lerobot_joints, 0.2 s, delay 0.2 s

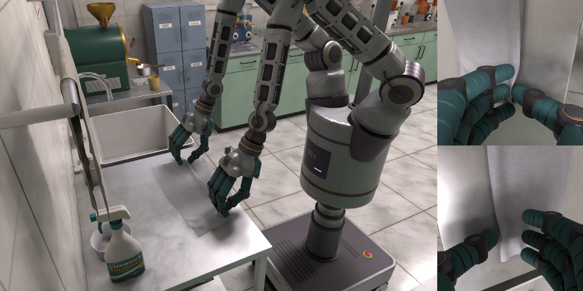R joints -4 40 -23 124 -6 -11 -8, 666 -305 901, 42 0 -91, 91 0 42, 37, tips 0 -34 231, 37 32 234, 0 32 235, -37 31 235. L joints -50 61 -45 126 -37 -16 62, 649 66 902, 42 1 -91, -91 -1 -42, 0, tips 0 16 230, 37 -5 233, 0 -11 235, -37 -3 232. Torso joints 176. Camera 1034 856 1695, -36 -78 -52, -91 42 0
{"right_j1.pos": -4.1, "right_j2.pos": 40.4, "right_j3.pos": -23.0, "right_j4.pos": 124.2, "right_j5.pos": -6.1, "right_j6.pos": -11.2, "right_j7.pos": -8.3, "right_grip.pos": 18, "right_thumb_x.pos": 0.0, "right_thumb_y.pos": -33.6, "right_thumb_z.pos": 231.2, "right_index_x.pos": 36.8, "right_index_y.pos": 31.7, "right_index_z.pos": 234.1, "right_middle_x.pos": 0.0, "right_middle_y.pos": 31.8, "right_middle_z.pos": 234.5, "right_ring_x.pos": -36.8, "right_ring_y.pos": 31.1, "right_ring_z.pos": 234.6, "left_j1.pos": -50.2, "left_j2.pos": 60.7, "left_j3.pos": -45.1, "left_j4.pos": 126.0, "left_j5.pos": -36.9, "left_j6.pos": -15.7, "left_j7.pos": 62.1, "left_grip.pos": 0, "left_thumb_x.pos": 0.0, "left_thumb_y.pos": 16.3, "left_thumb_z.pos": 230.4, "left_index_x.pos": 36.8, "left_index_y.pos": -5.3, "left_index_z.pos": 232.7, "left_middle_x.pos": 0.0, "left_middle_y.pos": -11.2, "left_middle_z.pos": 235.2, "left_ring_x.pos": -36.8, "left_ring_y.pos": -3.0, "left_ring_z.pos": 232.5, "t1.pos": 176.0}

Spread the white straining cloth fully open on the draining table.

{"right_j1.pos": -4.6, "right_j2.pos": 39.1, "right_j3.pos": -23.5, "right_j4.pos": 125.5, "right_j5.pos": -6.0, "right_j6.pos": -11.3, "right_j7.pos": -8.5, "right_grip.pos": 21, "right_thumb_x.pos": 0.0, "right_thumb_y.pos": -38.8, "right_thumb_z.pos": 233.0, "right_index_x.pos": 36.9, "right_index_y.pos": 31.8, "right_index_z.pos": 234.1, "right_middle_x.pos": 0.0, "right_middle_y.pos": 32.0, "right_middle_z.pos": 234.5, "right_ring_x.pos": -36.9, "right_ring_y.pos": 31.6, "right_ring_z.pos": 234.7, "left_j1.pos": -50.2, "left_j2.pos": 60.6, "left_j3.pos": -45.1, "left_j4.pos": 126.0, "left_j5.pos": -36.9, "left_j6.pos": -15.7, "left_j7.pos": 62.1, "left_grip.pos": 0, "left_thumb_x.pos": 0.0, "left_thumb_y.pos": 11.5, "left_thumb_z.pos": 228.0, "left_index_x.pos": 36.9, "left_index_y.pos": -5.2, "left_index_z.pos": 233.2, "left_middle_x.pos": 0.0, "left_middle_y.pos": -4.1, "left_middle_z.pos": 232.4, "left_ring_x.pos": -36.9, "left_ring_y.pos": -3.1, "left_ring_z.pos": 233.3, "t1.pos": 176.0}
